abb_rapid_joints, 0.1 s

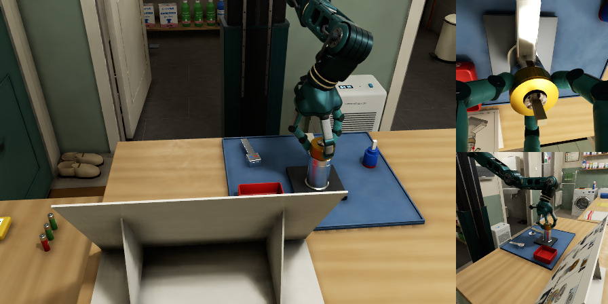R joints -2 51 38 -24 -105 -59, 615 -2 1012, 10 18 -98, 53 83 20, 47, tips 0 -30 151, 28 16 152, -28 16 151. Torso joints 844. Base. Camera 1336 -331 1546, -80 13 -58, 16 99 0
MoveAbsJ [-1.6,51.2,38.0,-23.6,-105.2,-59.2], vmax, fine, tool0;
g_MoveTo 46.7;
Set_thumb [0.0,-30.4,151.3];
Set_index [28.2,16.3,151.8];
Set_middle [-27.7,16.0,151.4];
Set_torso [844.1];
Set_base [0.0,0.0,0.0];

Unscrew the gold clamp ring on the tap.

MoveAbsJ [-2.5,47.2,46.5,-28.5,-95.8,-87.1], vmax, fine, tool0;
g_MoveTo 31.7;
Set_thumb [0.0,1.0,135.7];
Set_index [-9.5,-6.0,126.9];
Set_middle [9.4,-5.0,127.7];
Set_base [-0.1,0.0,0.0];
